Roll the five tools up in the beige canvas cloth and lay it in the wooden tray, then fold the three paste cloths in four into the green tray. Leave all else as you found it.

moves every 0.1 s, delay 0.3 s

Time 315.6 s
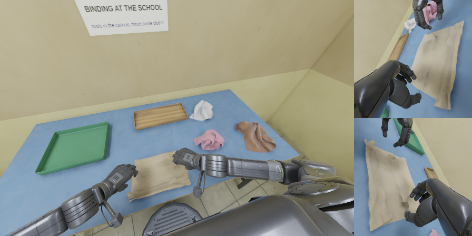C546 R504648307498598519415489551036t515521624i521572625m504572625r487572621l472575610e606605277 L445649288492598516456511411036t515479624i521428625m504428625r487428622l473426609e373596214

R500505494496513500500 L501505493496487497500
R501505494495514500500e491512491 L501505494497486498500
R501505494495514500500 L502505494496486498500
R501504495495514500500 L502504493496487497500
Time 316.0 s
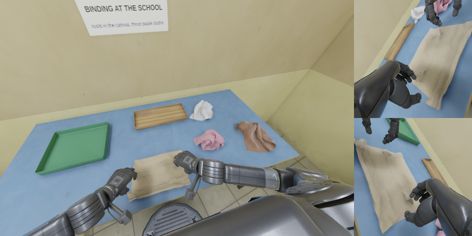C546 R504651305501599513426492567036t515521624i521572625m504572625r487572621l472575610e602611273 L446651284494599510473508404036t515479624i521428625m504428625r487428622l473426609e376601212

R500505495495514500500 L501504493496487497500
R501505495496513500500 L501504493496487497500
R501505495496512500500 L501505495497487498500e509511500
R501503496497510500500 L501504496497489498500
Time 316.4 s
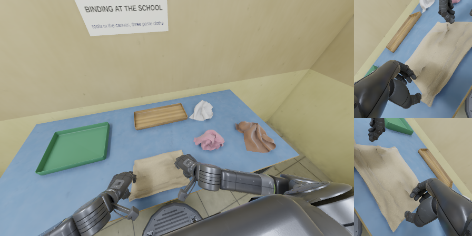C546 R505653302502600506440497580036t515521624i521572625m504572625r487572621l472575610e598616269 L447654281497600504492504400036t515479624i521428625m504428625r487428622l473426609e380606211

R500502498497508500500 L501503497498492499500
R499502498498505500500 L500502498498495499500
R500501500499503500500
hold
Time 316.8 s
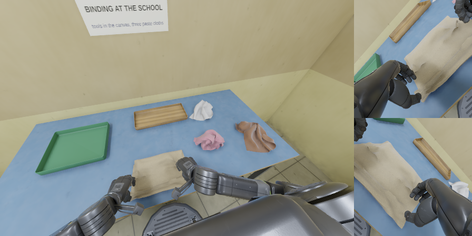C546 R505655300503600500453501588036t515521624i521572625m504572625r487572621l472575610e594620266 L447655279500600499508499400036t515479624i521428625m504428625r487428622l473426609e384610211

hold
hold
hold
hold
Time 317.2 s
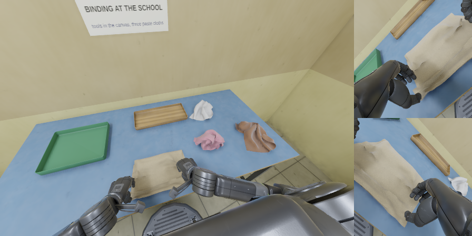C546 R505655300502600499457502590036t515521624i521572625m504572625r487572621l472575610e594620265 L448656278500600498511498401036t515479624i521428625m504428625r487428622l473426609e384610210

R500500501 L500500502
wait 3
R500501502 L499500502501500501500
R500503502501500500500 L498502503
R499504502502500501500 L496504503502500500500
R499505501502500501500 L495505504502500500500
R500506501502500501500 L496506504
